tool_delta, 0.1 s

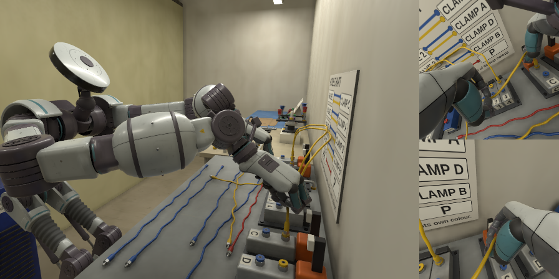R 207 303 595, 37 89 27, 59 0 -81, 0, tips 24 49 134, 28 65 136, 8 54 93. L 153 271 787, 8 100 -2, -97 9 24, 0, tips 24 -47 134, 27 -66 137, 9 -56 79. Base. Camera 433, 0 22 98, 100 -1 0

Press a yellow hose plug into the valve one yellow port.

R499499499500500500501t500506499i501497499m500500500 L497506514500500500500t501493496i501508495m500501501 B500500500
